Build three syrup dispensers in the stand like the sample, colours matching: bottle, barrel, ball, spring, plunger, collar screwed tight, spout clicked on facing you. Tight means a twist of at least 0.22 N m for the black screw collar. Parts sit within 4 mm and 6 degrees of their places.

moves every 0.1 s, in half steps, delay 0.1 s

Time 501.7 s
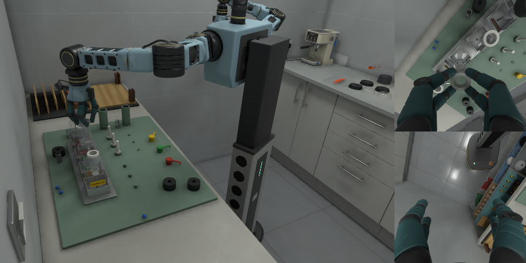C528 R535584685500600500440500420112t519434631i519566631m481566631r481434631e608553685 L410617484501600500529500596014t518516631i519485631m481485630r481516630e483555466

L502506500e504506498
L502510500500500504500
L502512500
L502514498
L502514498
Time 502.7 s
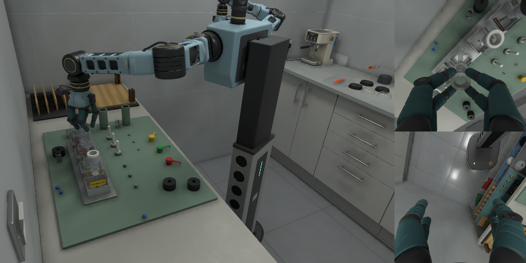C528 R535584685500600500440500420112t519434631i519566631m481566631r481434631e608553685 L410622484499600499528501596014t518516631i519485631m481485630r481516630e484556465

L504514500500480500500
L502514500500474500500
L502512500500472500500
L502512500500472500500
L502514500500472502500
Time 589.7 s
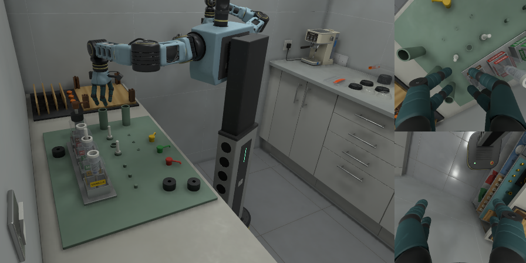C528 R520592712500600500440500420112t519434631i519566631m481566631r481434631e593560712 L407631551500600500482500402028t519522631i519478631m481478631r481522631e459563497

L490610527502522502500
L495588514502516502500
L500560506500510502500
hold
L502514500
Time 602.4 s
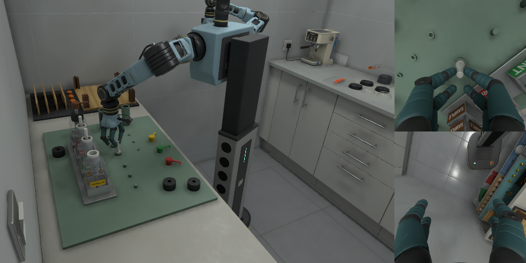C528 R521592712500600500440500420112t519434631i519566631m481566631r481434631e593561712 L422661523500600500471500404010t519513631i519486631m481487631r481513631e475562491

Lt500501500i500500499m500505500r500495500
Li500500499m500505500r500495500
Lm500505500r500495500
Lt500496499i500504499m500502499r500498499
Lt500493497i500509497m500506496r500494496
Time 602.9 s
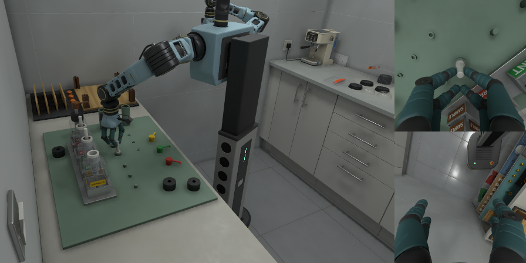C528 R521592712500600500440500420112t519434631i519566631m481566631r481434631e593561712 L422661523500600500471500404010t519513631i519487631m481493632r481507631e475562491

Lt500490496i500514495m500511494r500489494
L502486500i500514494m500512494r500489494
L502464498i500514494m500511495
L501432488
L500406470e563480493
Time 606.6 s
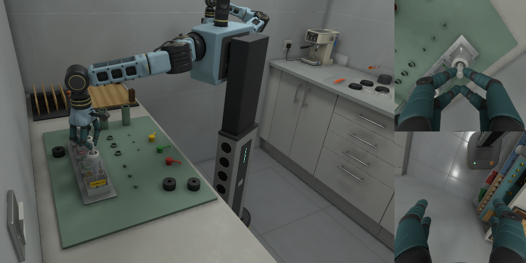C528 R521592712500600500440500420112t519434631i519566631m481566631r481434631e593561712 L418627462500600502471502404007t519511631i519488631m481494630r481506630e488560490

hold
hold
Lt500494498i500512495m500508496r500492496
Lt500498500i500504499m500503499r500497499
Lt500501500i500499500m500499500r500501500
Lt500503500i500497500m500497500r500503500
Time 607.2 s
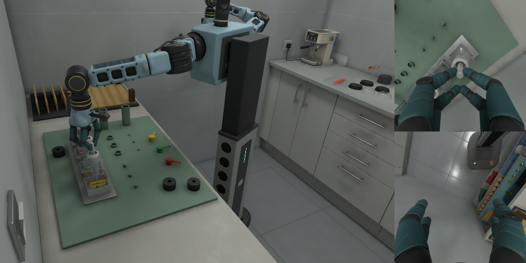C528 R521592712500600500440500420112t519434631i519566631m481566631r481434631e593561712 L418627462500600502471502404008t519512631i519488631m481494630r481506630e488560490

Lt500505500i500495500m500495500r500505500
Lt500516500i500484500m500482501r500517501
Lt500518500i500482500m500477501r500522501
Li500486500r500519501
Lr500512500
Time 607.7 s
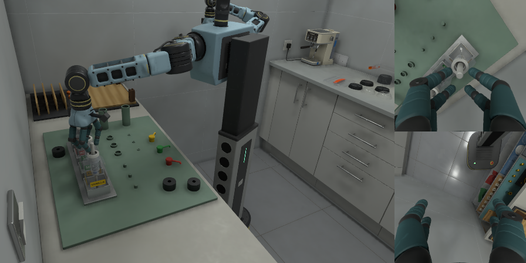C528 R521592712500600500440500420112t519434631i519566631m481566631r481434631e593561712 L418627462500600502471502404040t519528631i519472631m481476632r481524631e488560490

hold
L502496502
L502478502
L500456502500504500500e504490502
L489440513498520500500m500499500e496490502
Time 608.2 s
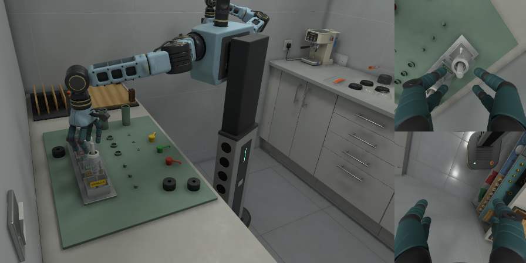C528 R521592712500600500440500420112t519434631i519566631m481566631r481434631e593561712 L418625462500600502471502404048t519532631i519468631m481469631r481532631e488559490

L474438530498540500500
L447452558498564500500
L423472580500582500500
L406488597500592500500
L400498602500596500500e421514512
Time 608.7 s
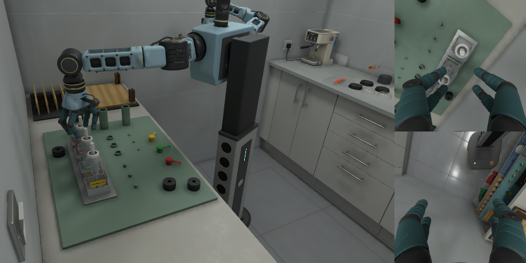C528 R521592712500600500440500420112t519434631i519566631m481566631r481434631e593561712 L409615471501600501439502421048t519532631i519468631m481468631r481532631e480558491

L399502606500596502500e415520515
L401504606500596502500e414528519
L401504606500596502500
L401504606500598504500
L401506606500598504500
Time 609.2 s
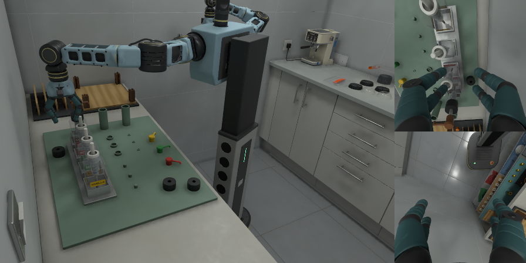C528 R520592712500600500440500420112t519434631i519566631m481566631r481434631e593560712 L388616492502600500403502477048t519532631i519468631m481468631r481532631e462562495

L401506604500596504500
L408514597500590502500
L419522586500582502500
L443532564502564502500
L467536537500544502500
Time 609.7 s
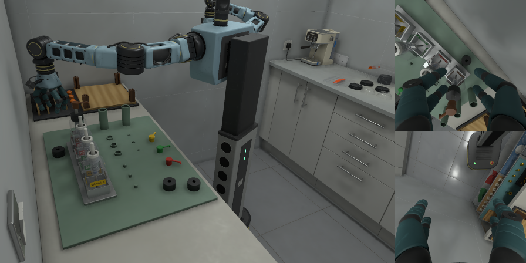C528 R520592712500600500440500420112t519434631i519566631m481566631r481434631e593560712 L369619512501600500408501539048t519532631i519468631m481468631r481532631e444568506

L487528515500526502500
L498516504
hold
hold
hold
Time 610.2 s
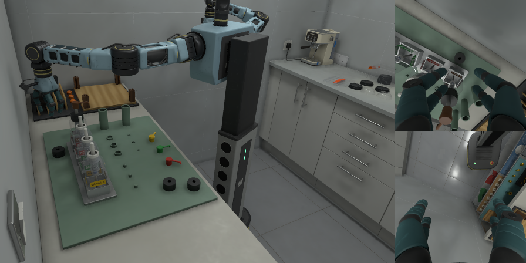C528 R521592712500600500440500420112t519434631i519566631m481566631r481434631e593560712 L366624515500600500415500553048t519532631i519468631m481468631r481532631e442569508

L504518500500502502500
L504536498500504500500
L504556498500508500500
L504566498502508500500
L502574500500510500500
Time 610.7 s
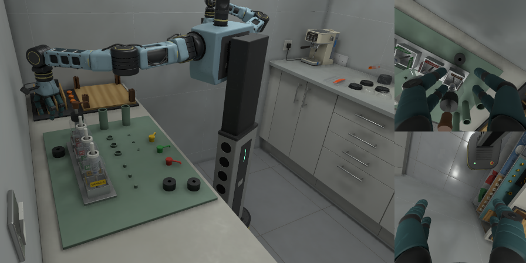C528 R521592712500600500440500420112t519434631i519566631m481566631r481434631e593560712 L366630515500600500417500555048t519532631i519468631m481468631r481532631e442570508

L502576500500510500500
L502576500500510502500
L504576500500510502500
L504574498500508502500
L504576498500506500500
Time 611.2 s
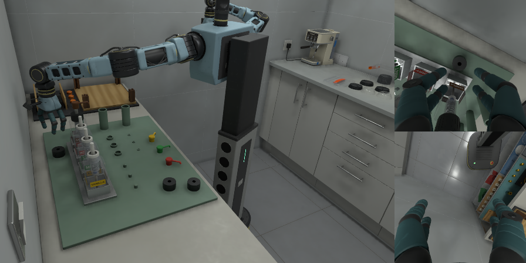C528 R520592712500600500440500420112t519434631i519566631m481566631r481434631e593560712 L366646515500600500421500561048t519532631i519468631m481468631r481532631e441573510

L502576500
L502576500
L502574500
L504574500
L504564498
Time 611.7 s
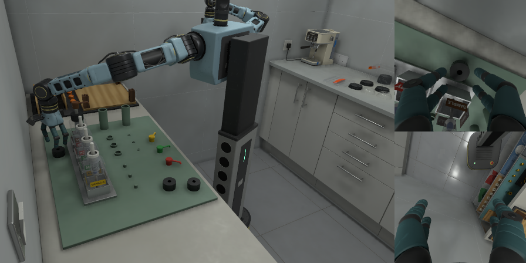C528 R520592712500600500440500420112t519434631i519566631m481566631r481434631e593560712 L366661515500600500422500563048t519532631i519468631m481468631r481532631e437579515

L502552500
L502532500
hold
hold
hold
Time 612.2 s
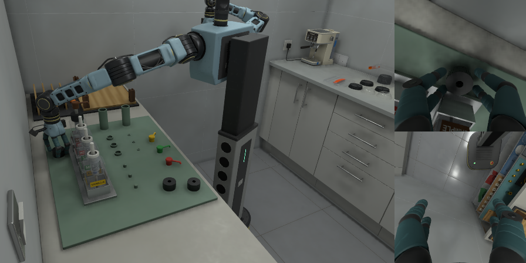C528 R520592712500600500440500420112t519434631i519566631m481566631r481434631e593561712 L366670515500600500422500563048t519532631i519468631m481468631r481532631e436583517

hold
Lt500488500i500512500m500512500r500488500
hold
Lt500488500i500512500m500513500r500487500
Lt500499500i500502499m500503499r500498499
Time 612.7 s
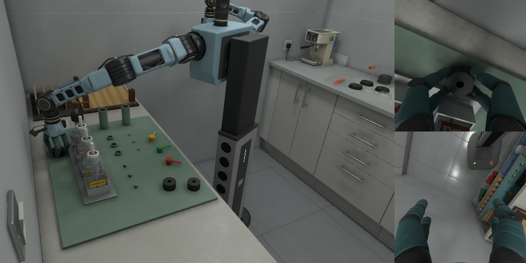C528 R520592712500600500440500420112t519434631i519566631m481566631r481434631e593560712 L366670515500600500422500563030t519523632i519476632m481476632r481524632e436583517

Lt500497498i500507497m500507497r500493497
Lt500494497i500512495m500512495r500488495
L502486500t500492497i500513496m500513496r500487496
L502466500t500493498
L502436502
L504406504
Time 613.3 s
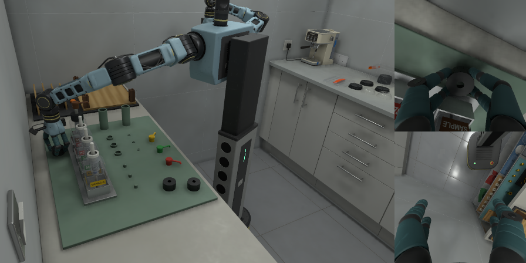C528 R520592712500600500440500420112t519434631i519566631m481566631r481434631e593560712 L366666515500600500422500563029t519522630i519477630m481477631r481523631e437581515

L503382512r500487496
L505372518
L504368526
L503368534
L503368540
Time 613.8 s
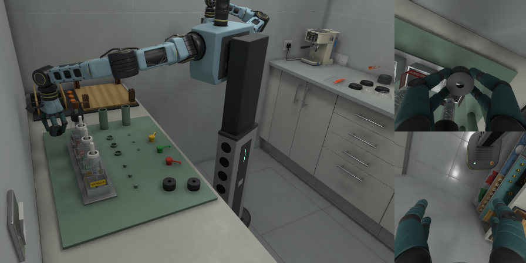C528 R520592712500600500440500420112t519434631i519566631m481566631r481434631e593560712 L366641519499600500422500563029t519522630i519477630m481477631r481523631e441572509

L502370544
L502374552
L503380562
L502392570
L502408574
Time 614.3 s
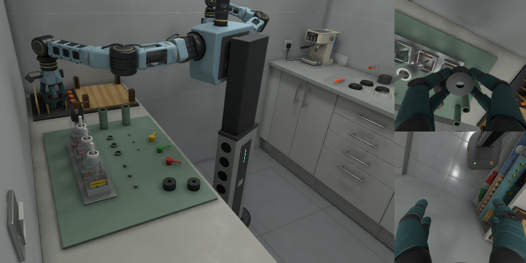C528 R520592712500600500440500420112t519434631i519566631m481566631r481434631e593560712 L366617530499600500422500563029t519522630i519477630m481477631r481523631e440570510

L503438568
L504476550
L504500530
L503508514
hold
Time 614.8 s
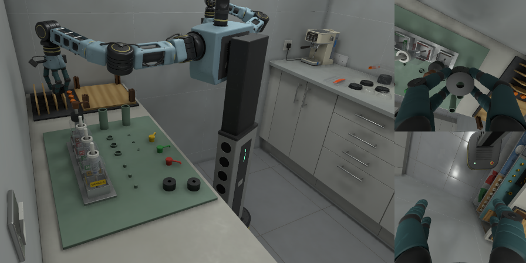C528 R520592712500600500440500420112t519434631i519566631m481566631r481434631e593561712 L366611540500600500422500563029t519522630i519477630m481477631r481523631e437570514

hold
hold
hold
B501500503
B502498510
B505495522
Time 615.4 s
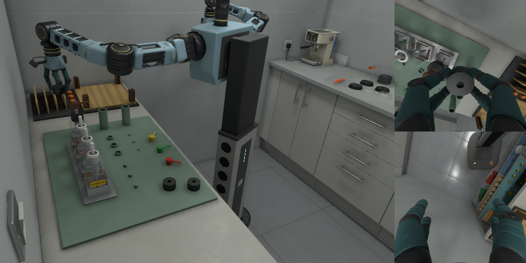C528 R519592712500600500441500419112t519434631i519566631m481566631r481434631e592561713 L367611538500600500421500562029t519522630i519477630m481477631r481523631e438570513

B508492534
B511489545
B513487554
B515485562
B517484569
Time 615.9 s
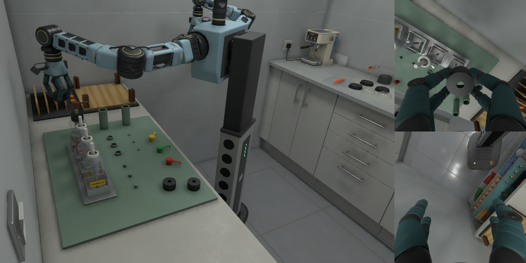C528 R497592715500600500456500410112t519434631i519566631m481566631r481434631e569560729 L377611518500600500412500547029t519522630i519477630m481477631r481523631e452570505

B518482575
B519482578
B520482580
B520482580
L503500499 B519482578
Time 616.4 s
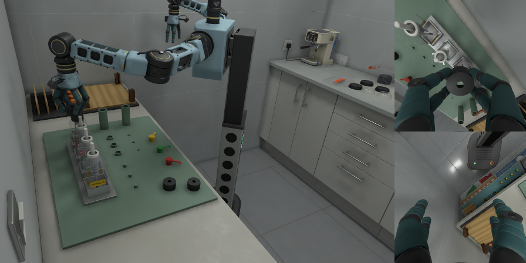C528 R461592712500600500483500401112t519434631i519566631m481566631r481434631e526560745 L403611488500600500402500520029t519522630i519477630m481477631r481523631e477570497

B518483574
B516484568
B514485561
B513487553
B511490543
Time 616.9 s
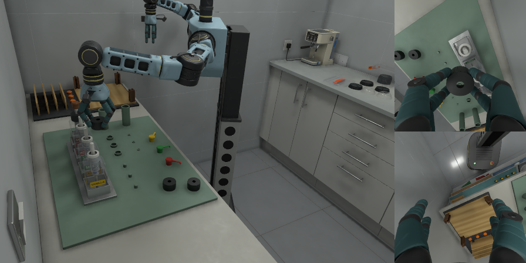C528 R433592701500600500508500400112t519434631i519566631m481566631r481434631e488561749 L430611470500600500400500496029t519522630i519477630m481477631r481523631e501570497

B508493532
B504495521
hold
hold
hold
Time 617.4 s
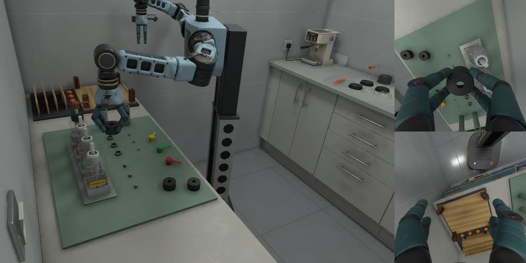C528 R426592697500600500514500401112t519434631i519566631m481566631r481434631e477561749 L438611466500600500401500489029t519522630i519477630m481477631r481523631e507570498

hold
hold
L488498513500482500500
L478496527500462500500
L463496542500436500500
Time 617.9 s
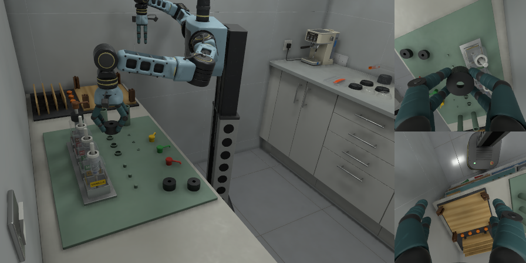C528 R426592697500600500514500401112t519434631i519566631m481566631r481434631e477560749 L437611467500600500402500482029t519522630i519477630m481477631r481523631e506571498

L452496554500418500500
L441496561500406500500
L437496565500400500500
L437496565500398500500
L438496566500398500500
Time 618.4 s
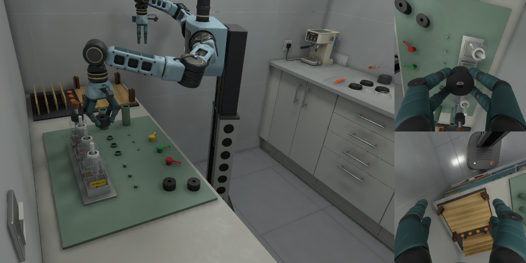C528 R426592697500600500514500401112t519434631i519566631m481566631r481434631e477560749 L425611479500600500431500427029t519522630i519477630m481477631r481523631e497573499

L438494566500396500500
L438494566501396502500
L437494567501396502500
L438496566500396500500
L438496566500396500500
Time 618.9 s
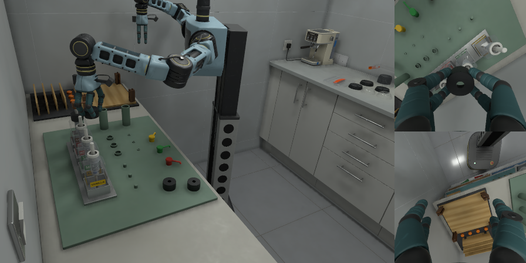C528 R426592697500600500514500401112t519434631i519566631m481566631r481434631e477561749 L412610492500600500496500400029t519522630i519477630m481477631r481523631e485575504

L437496565500396500500
L438500566498398501500
L441508563498400501500
L452520552498410501500
L466528537501424502500
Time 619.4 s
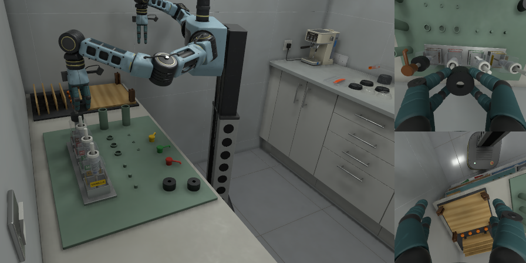C528 R426592697500600500514500401112t519434631i519566631m481566631r481434631e477561749 L399611505501600500562499421029t519522630i519477630m481477631r481523631e473576511

L481534521501450502500
L492536509
L500526503
Li501511497m501512496r501487496
L503504500
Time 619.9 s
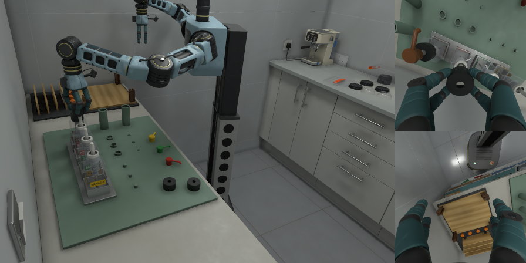C528 R426592697500600500514500401112t519434631i519566631m481566631r481434631e477561749 L397617507500600500577500437029t519522630i519477630m481477631r481523631e471578512

L503500500500498500500
Li501511497m501511497r501487496
hold
hold
L504500502
L506502500i501511497m501512497r501487496
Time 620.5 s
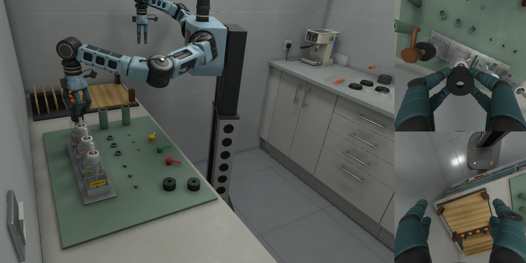C528 R426592697500600500514500401112t519434631i519566631m481566631r481434631e477561749 L397617507500600500578500438029t519522630i519477630m481477631r481523631e471579512

L507506499498500501500i501511497m501512497r501487496
L506508498498494501500i501511497m501512496r501487496
L504510499498488501500i501511497m501512496r501487496
L503512500500482500500i501511497m501512496r501487496
L503514500500480500500i501511497m501511497r501487496
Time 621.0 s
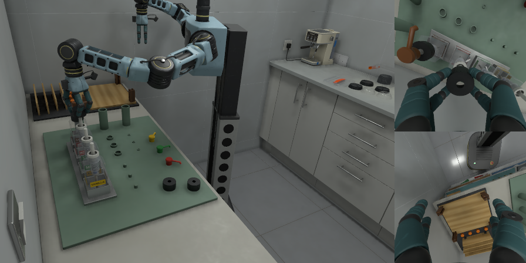C528 R426592697500600500514500401112t519434631i519566631m481566631r481434631e477561749 L397619507500600500581500442029t519522630i519477630m481477631r481523631e472579512

L503514500500480500500i501511497m501511497r501487496
L503514500500480500500i501511497m501511497r501487496
L503512500500478500500i501511497m501511497r501487496
L503512500500478500500i501511497m501511497r501487496
L503512500500478500500i501511497m501512497r501487496
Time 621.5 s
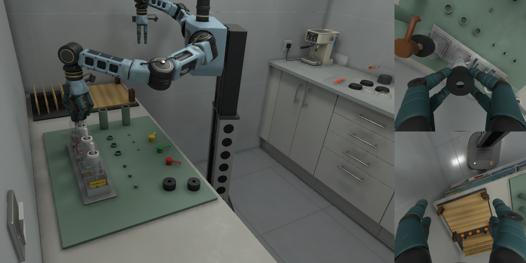C528 R426592697500600500514500401112t519434631i519566631m481566631r481434631e477561749 L397622507500600500589500454029t519522630i519477630m481477631r481523631e473581512

L503514500500480500500i501511497m501512496r501487496
L503514500500480500500i501511497m501512496r501487496
L503514500500480500500i501511497m501512496r501487496
L503514500500480500500i501511497m501511497r501487496
L501514502500480500500i501511497m501511497r501487496
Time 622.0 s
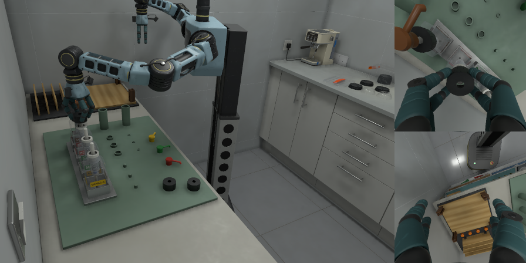C528 R426592697500600500514500401112t519434631i519566631m481566631r481434631e477561749 L397625507501600500595499467029t519522630i519477630m481477631r481523631e473582512

L501512502500480503500i501511497m501511497r501487496
L503512500500480503500i501511497m501511497r501487496
L503512500500484500500i502511497m502511497r501487496
L503514500i502511497m502512497r502487496
L503514500500496500500i502511497m502512497r502487496
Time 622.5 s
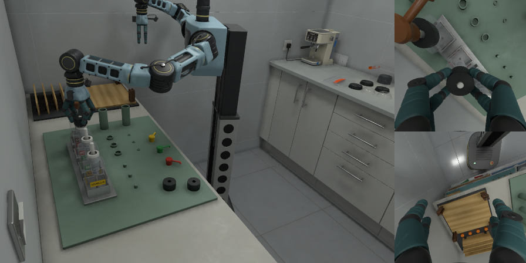C528 R426592697500600500514500401112t519434631i519566631m481566631r481434631e477561749 L397628507500600500598500479029t519522630i519477630m481477631r481523631e473583512

L503514500i502511497m502512497r502487496
L503514500i502511497m502512496r502487496
L503512500i502511497m502512496r502487496
L503514500i502511497m502512496r502487496
L503514500i502511497m502511497r502487496
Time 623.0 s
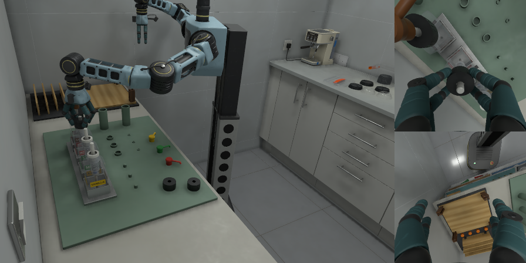C528 R426592697500600500514500401112t519434631i519566631m481566631r481434631e477561749 L397631507500600500598500480029t519522630i519477630m481477631r481523631e473584512

L503514500i502511497m502511497r502487496
L501514502i502511497m502511497r502487496
L503512500i502511497m502511497r502487496
L503512500i502511497m502512496r502487496
L503508500i502511497m502512496r502487496
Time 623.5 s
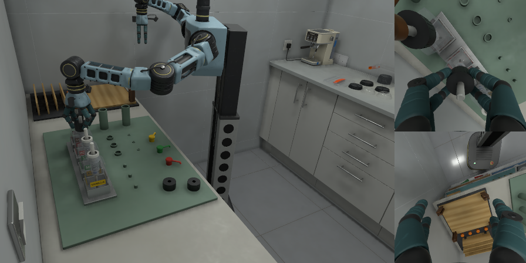C528 R426592697500600500514500401112t519434631i519566631m481566631r481434631e477561749 L397633507500600500598500480029t519522630i519477630m481477631r481523631e474585512

L503498500i502511497m502512496r502487496
Lt499494499i502511497m502512497r502487496
Li502511497m502512497r502487496
Li502511497m502512497r502487496
Li502511497m502512496r502487496
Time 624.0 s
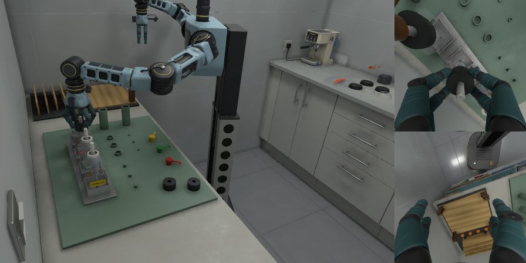C528 R426592697500600500514500401112t519434631i519566631m481566631r481434631e477561749 L397633507500600500598500480029t518522631i519477630m481477631r481523631e474585512

Li502511497m502512496r502487496
L503500500500518500500i502511497m502512496r502487496
L503500500500560500500i502511497m502512496r502487496
L503500500500604500500i502511497m502512496r502487496
L503500500500632500500i502511497m502512497r502487496
L503500500500644500500i502511497m502512497r502487496
L503500500500648500500i502511497m502512497r502487496
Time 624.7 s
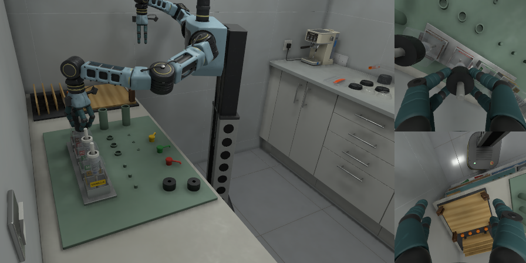C528 R426592697500600500514500401112t519434631i519566631m481566631r481434631e477561749 L397633507500600500573500432029t518522631i519477630m481477631r481523631e474584512

L503500500500650500500i502511497m502512496r502487496
L502500499500650500500i502511497m502512496r502487496
L503500500500650500500i502511497m502512496r502487496
L503500500500650500500i502511497m502512497r502487496
L503500500498650501500i502511497m502512497r502487496
